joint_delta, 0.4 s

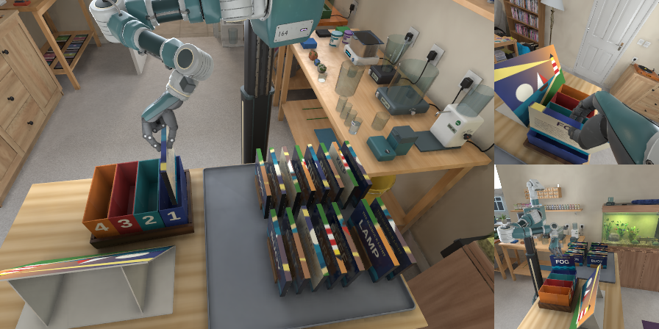R joints 107 108 -116 137 -141 102 -44, 315 -477 273, 31 -10 -95, -22 -98 3, 9, tips 15 34 124, 24 58 126, 6 58 125, -11 43 56, -22 42 51. Torso joints 846. Base. Camera 844 -474 757, -60 27 -76, 40 92 1

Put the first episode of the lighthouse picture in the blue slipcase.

R473483464486481468538491t501513496i499493498m499494497r500500500l500500500 B500500500
